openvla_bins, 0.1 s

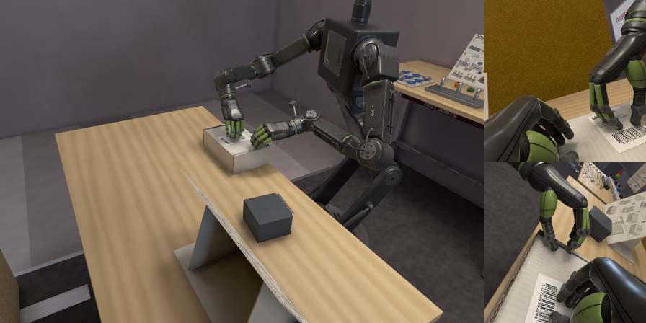R -24 -112 1360, -2 85 53, 37 50 -78, 14, tips 19 32 125, 21 60 125, 4 61 125, -12 62 122, -28 64 109. L 54 -75 1297, -67 56 48, 67 19 72, 15, tips 15 -33 124, 21 -62 125, 4 -62 126, -13 -63 122, -27 -65 109. Base. Camera 729, 3 -85 -53

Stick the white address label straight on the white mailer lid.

122 130 125 128 128 128 52 127 128 127 128 128 128 128 128 128 128 128 128 128 128 128 128 128 128 128 128 128 99 128 128 128 128 128 128 128 128 128 128 128 128 128 128 128 128 128 128
